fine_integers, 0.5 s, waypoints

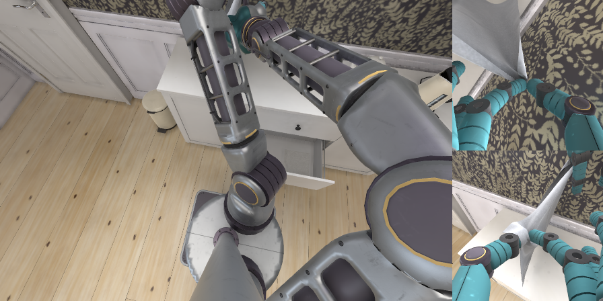R -162 768 1268, -42 79 -44, 88 47 0, 0, tips 0 -13 233, 37 124 233, 0 13 236, -37 124 232. L -166 1080 1328, 1 45 -89, -62 70 34, 0, tips 0 13 232, 37 -124 232, 0 -14 236, -37 -124 232. Camera -43 64 1739, -7 36 -93, 98 19 0
-16177,76772,126797,-10782,-18022,-6703,0,0,-1331,23252,3685,12380,23253,0,1319,23560,-3685,12408,23236,-16554,108001,132785,-9550,27447,6458,0,0,1276,23210,3685,-12399,23189,0,-1394,23631,-3685,-12400,23188

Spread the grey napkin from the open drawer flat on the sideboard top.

-16521,76702,126710,-10776,-18012,-6688,0,0,214,22586,3685,12381,23255,0,-1051,22491,-3685,12383,23246,-17081,108045,132758,-9619,27504,6555,23,0,8,22686,3685,-12400,23185,0,752,22701,-3685,-12400,23185
